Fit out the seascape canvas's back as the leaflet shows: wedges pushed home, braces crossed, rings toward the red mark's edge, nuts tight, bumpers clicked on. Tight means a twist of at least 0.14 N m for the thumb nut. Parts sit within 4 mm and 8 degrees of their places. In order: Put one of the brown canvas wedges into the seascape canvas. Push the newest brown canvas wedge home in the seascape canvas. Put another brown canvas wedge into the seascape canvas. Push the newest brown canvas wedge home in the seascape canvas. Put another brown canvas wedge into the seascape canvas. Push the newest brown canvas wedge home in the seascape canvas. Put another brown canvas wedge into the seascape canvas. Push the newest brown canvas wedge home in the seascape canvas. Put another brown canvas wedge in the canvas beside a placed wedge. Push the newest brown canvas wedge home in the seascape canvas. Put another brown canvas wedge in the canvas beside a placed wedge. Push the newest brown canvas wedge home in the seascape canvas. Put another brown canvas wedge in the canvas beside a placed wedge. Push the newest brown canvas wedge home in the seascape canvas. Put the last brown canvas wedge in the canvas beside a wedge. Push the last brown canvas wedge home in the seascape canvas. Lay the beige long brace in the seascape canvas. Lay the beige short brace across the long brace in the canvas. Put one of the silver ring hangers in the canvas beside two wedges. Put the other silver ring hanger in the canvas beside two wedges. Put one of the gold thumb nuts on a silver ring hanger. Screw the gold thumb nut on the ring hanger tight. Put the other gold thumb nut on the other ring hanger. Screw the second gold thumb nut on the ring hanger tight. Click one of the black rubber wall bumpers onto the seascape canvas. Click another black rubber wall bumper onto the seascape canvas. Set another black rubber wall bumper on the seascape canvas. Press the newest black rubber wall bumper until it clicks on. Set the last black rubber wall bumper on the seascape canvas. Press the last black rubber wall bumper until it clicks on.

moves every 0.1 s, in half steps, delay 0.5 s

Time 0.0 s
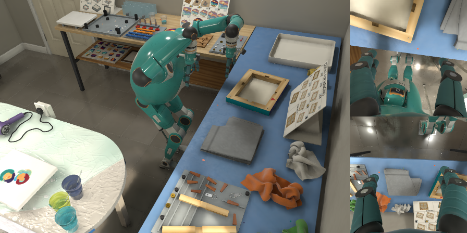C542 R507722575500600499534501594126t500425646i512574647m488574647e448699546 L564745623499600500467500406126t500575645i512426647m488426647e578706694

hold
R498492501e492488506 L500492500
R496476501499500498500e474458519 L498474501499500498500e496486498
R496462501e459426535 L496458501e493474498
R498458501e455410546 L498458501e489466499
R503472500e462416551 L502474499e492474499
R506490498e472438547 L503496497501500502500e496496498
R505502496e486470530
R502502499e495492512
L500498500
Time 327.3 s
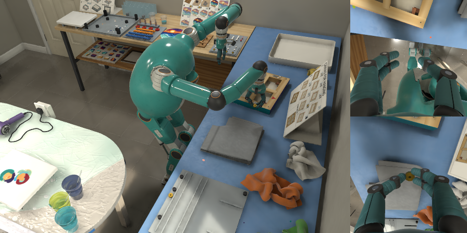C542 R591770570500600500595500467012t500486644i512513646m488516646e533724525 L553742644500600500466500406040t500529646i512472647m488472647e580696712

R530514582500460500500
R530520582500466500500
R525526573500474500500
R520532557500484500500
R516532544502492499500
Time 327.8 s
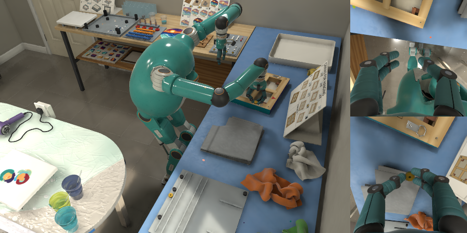C542 R595771581500600500599500486012t500486644i512513646m488516646e538724531 L553742644500600500466500406040t500529646i512472647m488472647e580696712

R512526529
R506518516
R502508506
hold
hold
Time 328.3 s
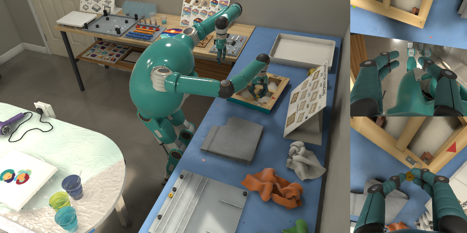C542 R602778600500600500599500511012t500486644i512513646m488516646e547726550 L553742644500600500466500406040t500529646i512472647m488472647e580696712

R495506504499500498500
R491516508
R489524509496500498500
R489526509
R491520505499500498500
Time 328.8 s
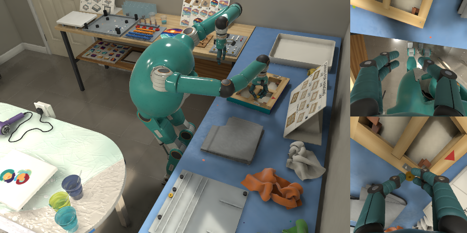C542 R603782604500600500599500512012t500486644i512513646m488516646e548728554 L553742644500600500466500406040t500529646i512472647m488472647e580696712

R496512501
hold
hold
hold
R500502497
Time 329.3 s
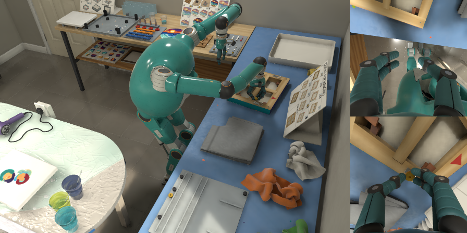C542 R601787606501600498599499512012t500486644i512513646m488516646e548731554 L553742644500600500466500406040t500529646i512472647m488472647e580696712

R500504497
R500504497497500500500
R500504497
R500504497
R500506497
hold
R500504500
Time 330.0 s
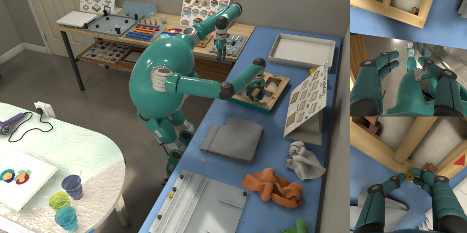C542 R601788605502600498599499512012t500486644i512513646m488516646e547732553 L553742644500600500466500406040t500529646i512472647m488472647e580696712

hold
R500504500
hold
Rt500509496i500495498m500493498
hold
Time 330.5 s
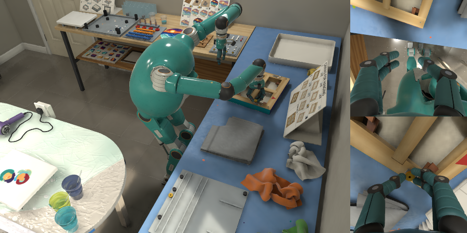C542 R601789605502600497599499512012t500486644i512513646m488516646e547732553 L553742644500600500466500406040t500529646i512472647m488472647e580696712

hold
R500502500504506502500
R502504499505514503500
R503504500504530502500
R501500502503550500500
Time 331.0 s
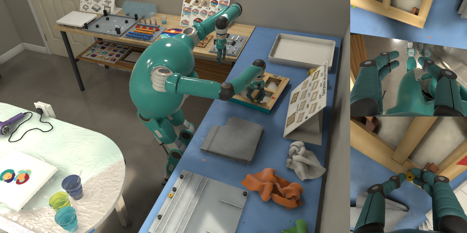C542 R601790605502600497599499512012t500486644i512513646m488516646e547732553 L553742644500600500466500406040t500529646i512472647m488472647e580696712

R501500502502576499500
R503500503499596498500
R503500503499606498500
R503500503499608498500
R503500500500608500500
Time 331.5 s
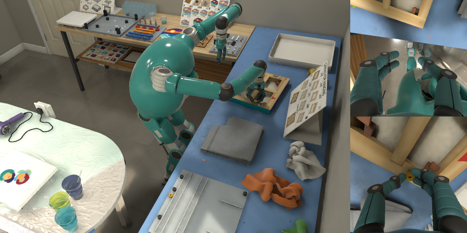C542 R601791605500600500600500500011t500486644i512513645m488516646e547733553 L552742644500600500466500406040t500529646i512472647m488472647e580696712

R503500500502608499500e500514503
R503500500500608497500
R503500500499608498500
R502500499499606498500
R502500499499606498500
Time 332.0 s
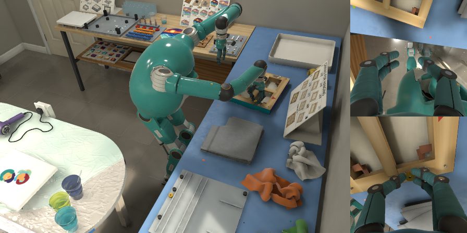C542 R601791605500600500563500422011t500487644i512513645m488516646e547734554 L553742644500600500466500406040t500529646i512472647m488472647e580696712

R502500499499608498500
R500500500500610500500
R499500498500608500500t500507497m500491497
R499500498499608498500e497518503
R499500498499608498500
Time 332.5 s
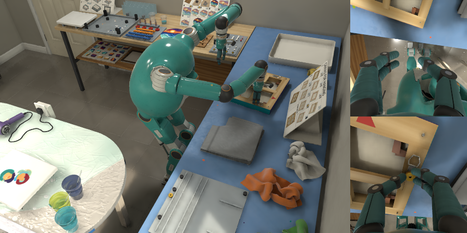C542 R602791605500600500465500406011t500487644i512513645m488516646e547737554 L553742644500600500466500406040t500529646i512472647m488472647e580696712

R497502500499608498500
R497500500499606498500
R497500500499608498500
R496502501499608498500
R496502501502608499500
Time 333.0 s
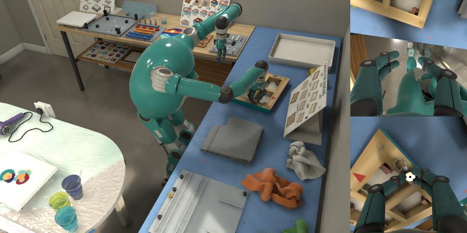C542 R602791604500600500402500481011t500487644i512513646m488516646e547740555 L553742644500600500466500406040t500529646i512472647m488472647e580696712

R497500503502610499500i500496499m500494498e499504498
R497500503499608498500
R497500503499608498500
R497502503500600500500
R498502501500562500500
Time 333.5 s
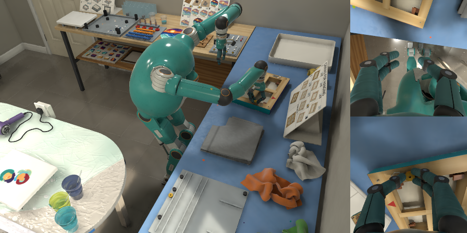C542 R602791603500600500433500574011t500486644i512513645m488515646e546743555 L553742644500600500466500406040t500529646i512472647m488472647e580696712

R498500501500522500500
hold
hold
R501500502t500507498i500497499m500495499
R501498502t500502500i500499500m500498500
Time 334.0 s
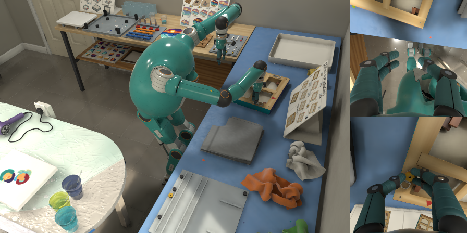C542 R601791604500600500528500596011t500486644i512512645m488515646e546745555 L553742644500600500466500406040t500529646i512472647m488472647e580696712

R501492502t500499500i500501500m500501500
R501488502500492500500t500498500i500502500m500502500
R503490500500452500500t500499499
R503498497501410502500i500503500
R503500497501392502500t500499500i500504500m500501500
R502500499500388500500t500498501i500504501m500501500
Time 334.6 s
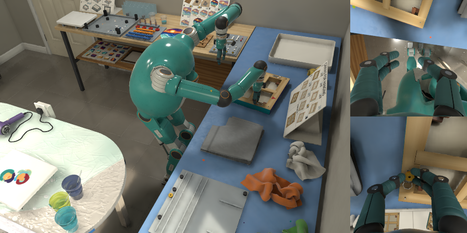C542 R601790604500600500537500593012t500485645i512512646m488515646e546745556 L553742644500600500466500406040t500529646i512472647m488472647e580696712

R501500502500386500500t500498501
R501500502500386503500t500498501m500501500
R503498500500386503500
R501500502501386502500
R501500502501386502500
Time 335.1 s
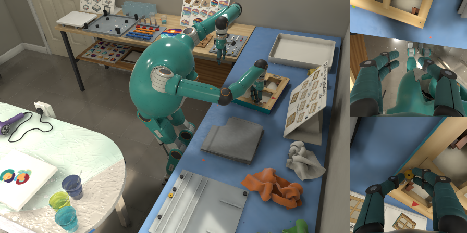C542 R602789604500600500470500595016t500483644i512516646m488517646e546742555 L553742644500600500466500406040t500529646i512472647m488472647e580696712

R501498502501386502500
R500500503501388502500
R498502501501388502500
R498500501500386500500
R498498501500386500500
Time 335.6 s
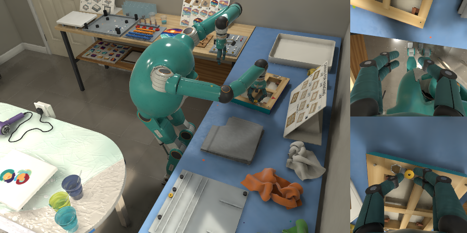C542 R602789604500600500402500518020t500481645i512518647m488518646e547738555 L553742644500600500466500406040t500529646i512472647m488472647e580696712

R498500501501386502500
R498500501501386502500
R497500500501386502500
R499500498501388502500
R499500498500388500500e500500497
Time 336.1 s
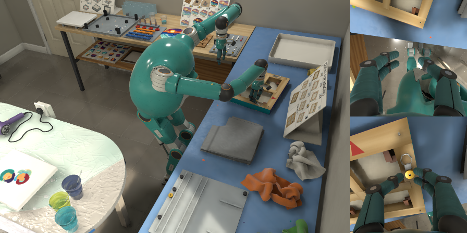C542 R602789605500600500438500421020t500481645i512518647m488518646e547735554 L553742644500600500466500406040t500529646i512472647m488472647e580696712

R499500498500386500500
R499500498500386503500
R499498498500386503500
R499500498501386502500
R500500497501388502500
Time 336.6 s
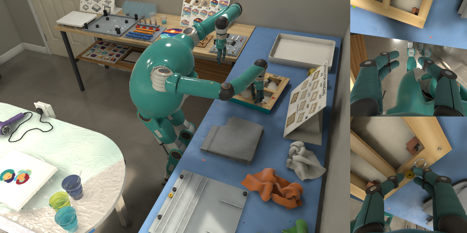C542 R601789605500600500540500409020t500481645i512518647m488518646e547733553 L553742644500600500466500406040t500529646i512472647m488472647e580696712

R502500499500388500500
R502502499500394500500
R499502498501434502500
R500500500500478500500
R500500500500496500500
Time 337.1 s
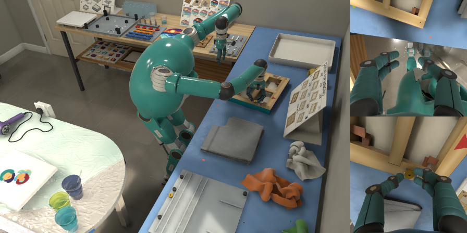C542 R601789604500600500600500493020t500481645i512518647m488518646e547732552 L553742644500600500466500406040t500529646i512472647m488472647e580696712

hold
hold
Rt500504500i500496500m500496500
Ri500495500
Rt500504500i500495500m500496500
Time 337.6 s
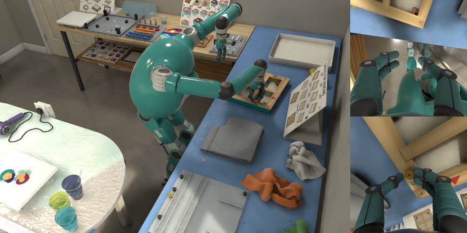C542 R601789604500600500585500552020t500481645i512518647m488518646e547731552 L553742644500600500466500406040t500529646i512472647m488472647e580696712

Rt500504500i500495500m500495500
Rt500504500i500495500
Rt500504500i500495500m500495500
R500502500t500499500i500499500m500495500
R500504500498508501500m500495500
R500508500498550501500t500506498i500495498m500496498
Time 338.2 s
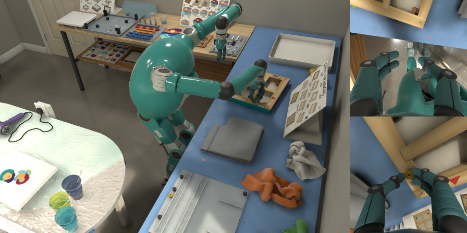C542 R601789604500600500585500552012t500485645i512513647m488514646e547731552 L553742644500600500466500406040t500529646i512472647m488472647e580696712

R498510501499592498500
R498508501499612498500
R498508501500616500500t500506498i500495498m500496498e498516501
R498508501500616500500i500494498m500495498
R498510501499618498500t500505498m500494497
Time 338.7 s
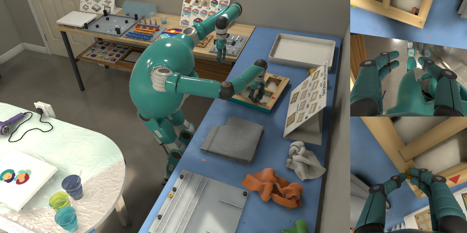C542 R601789604500600500589500546007t500487645i512510647m488510647e547731552 L553742644500600500466500406040t500529646i512472647m488472647e580696712

R498510501499618498500t500505498i500493497m500493497
R500510503499616498500
R501510502500616500500t500507497i500491496m500492497
R501510502500616500500
R501510502499616498500t500508496i500490496m500490496
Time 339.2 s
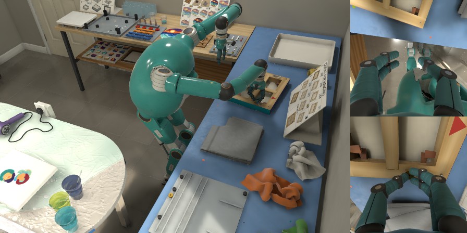C542 R601789605500600500584500445001t500492644i512509647m488511646e547732553 L553742644500600500466500406040t500529646i512472647m488472647e580696712

R501510502499616498500
R501510502499616498500t500510496i500489496m500489496e497520503
R501510502500618500500t500510495i500488495m500488495
R500510500502616499500
R500510500499616498500t500512494i500487494m500487495
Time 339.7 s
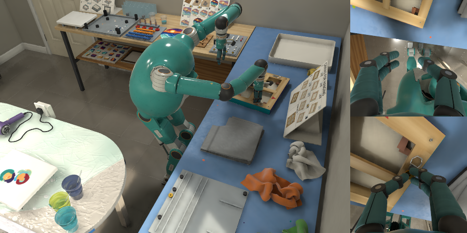C542 R602789605500600500489500401001t500492644i512510647m488511646e547734554 L552742644500600500466500406040t500529646i512472647m488472647e580696712

R501510502499616498500
R501510502499616498500t500514493i500486493m500486494
R500510500499616498500
R500510500500618497500t500515492i500484493m500485493
R500510500500616497500e497524503
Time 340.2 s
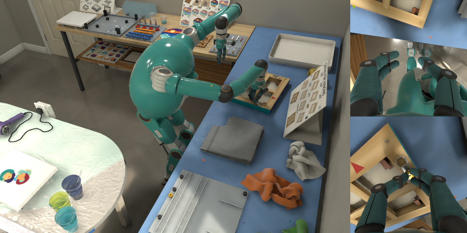C542 R602789604500600500406500465001t500492644i512509647m488511646e547737554 L552742644500600500466500406040t500529646i512472647m488472647e580696712

R500510500500616500500t500517491i500483492m500484493
R500510500500618500500
R500510500499618498500t500518490i500482491m500483492
R498512501499618498500t500519489m500482492
R498512501499608498500
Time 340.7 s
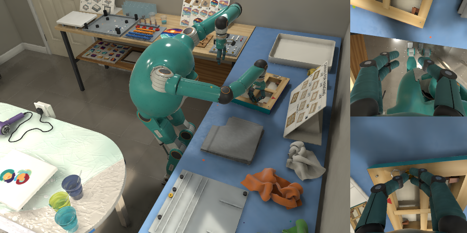C542 R602789604501600500426500567001t500492644i512509647m488511646e547739554 L552742644500600500466500406040t500529646i512472647m488472647e580696712

R499512498500568500500t500521488i500481490m500481491
hold
Rt500522487i500479490m500480490
hold
Rt500523486i500479489m500479489
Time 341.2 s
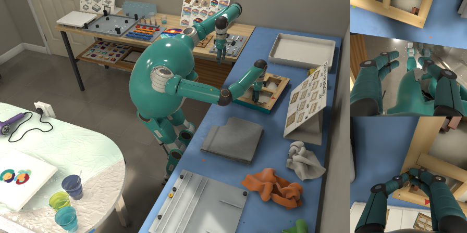C542 R601789604500600500526500596001t500492644i512509646m488511646e546743555 L552742644500600500466500406040t500529646i512472647m488472647e580696712

R499510498t500516491i500486492m500485493
R499508498t500501498i500498498m500497498
R499504498t500491501i500507500m500506500
R499500498500492500500t500489502i500509500m500507500
R499498498501452502500t500488503i500510501m500508501
R502498499501408502500i500505501m500504501
R503498500500390500500t500498501
R503500500500386503500t500501500i500499500
R503502500500384503500i500499500
